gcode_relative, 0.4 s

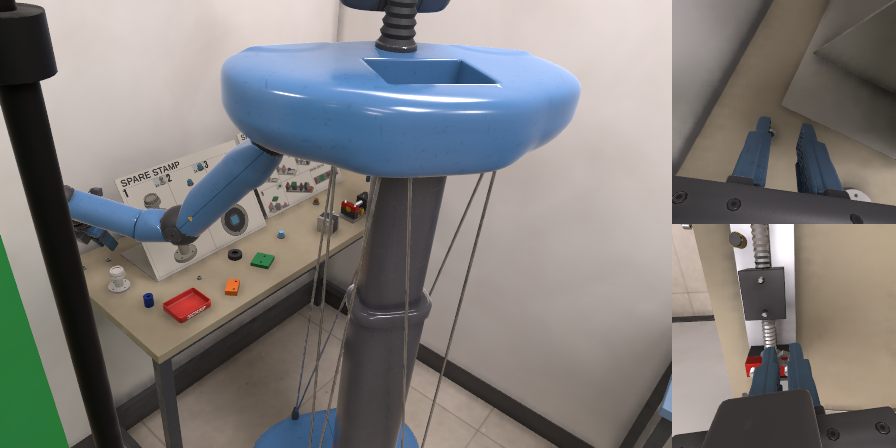R 665 -236 950, -1 1 -100, 73 68 0, 12. L 425 636 917, 40 -30 -87, -62 -79 -1, 27. Base. Camera -890 380 1782, 81 -26 -53, -26 -96 8

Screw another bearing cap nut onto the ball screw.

T1 G91 G1 X19.3 Y-27.9 Z-11.0 A-0.1 B-0.2 C0.3 S0.0
T2 G91 G1 X9.3 Y2.5 Z-3.8 A-0.5 B0.3 C-0.9 S27.2
